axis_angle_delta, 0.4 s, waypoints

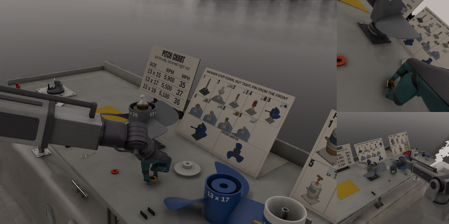R 571 -363 835, 1 0 -100, 100 1 1, 6, tips 16 28 122, 15 64 123, 7 33 70, -8 29 64, -17 31 56. Base. Camera -207 -883 1470, 79 48 -39, 53 -85 4

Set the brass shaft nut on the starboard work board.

position: 0.0 0.0 -0.1; gripper: 0.3; thumb: 0.0 -0.1 0.0; index: 0.0 0.0 0.0; middle: 0.0 0.0 0.0; ring: -0.1 0.0 0.0; little: 0.1 0.0 0.1
base: 0.0 0.0 0.0
